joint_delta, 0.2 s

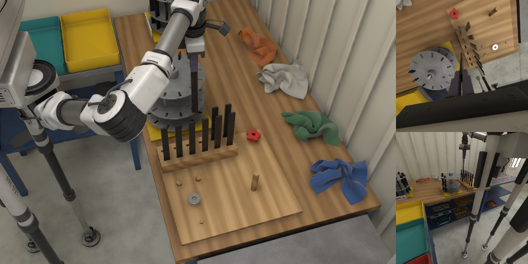R joints 45 115 -70 103 -61 102 61, 666 96 1196, 0 0 -100, 7 -100 0, 5. Torso joints 687. Base. Camera 616 -812 1987, 4 64 -77, 100 -7 0

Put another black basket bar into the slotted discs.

R464532533496541518606495 B500500500
